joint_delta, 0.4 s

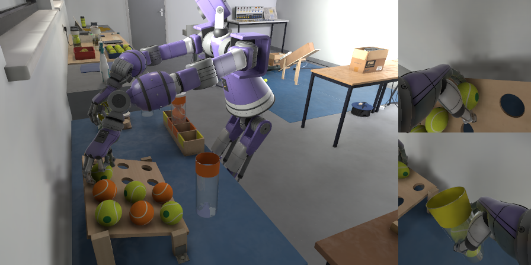R joints 103 4 -80 63 53 -63 56, 642 101 188, -2 16 -99, 99 16 0, 68, tips 15 5 124, 24 88 126, 7 88 126, -10 43 56. L joints 114 36 -111 40 75 -53 57, 699 428 161, 0 0 -100, -75 -66 0, 78, tips 15 0 125, 23 -94 125, 6 -94 125, -10 -40 66. Torso joints 454. Base. Camera 699 1194 668, -35 -81 -46, -92 39 0

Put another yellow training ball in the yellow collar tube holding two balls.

R500500500500500499500485t503535495i498483499m500483497r500499501 L501501500501500500501480t500492500i500509500m500508500r500500500
